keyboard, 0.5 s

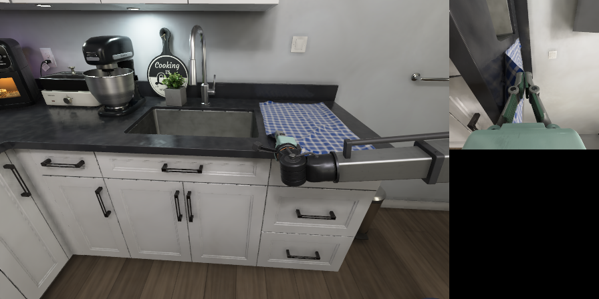R 204 336 696, 6 3 100, 8 -100 2, 2. Base. Camera 1314, 0 50 87, 100 -1 0

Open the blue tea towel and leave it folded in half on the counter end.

> d31 r29 w23 k15 j13 x2
